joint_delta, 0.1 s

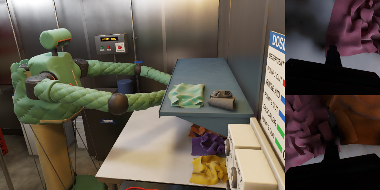R joints 84 9 -97 70 -122 63 -111, 990 150 920, 53 7 -85, 6 -100 -5, 0. L joints 72 50 -79 91 60 -65 46, 945 336 921, 47 -4 -88, 1 -100 5, 0. Torso joints 705. Base. Camera 1104 -1336 1646, -29 89 -34, 96 28 -8

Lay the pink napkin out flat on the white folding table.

R499499500498500499499500 L499499500498499501499501 B500500500
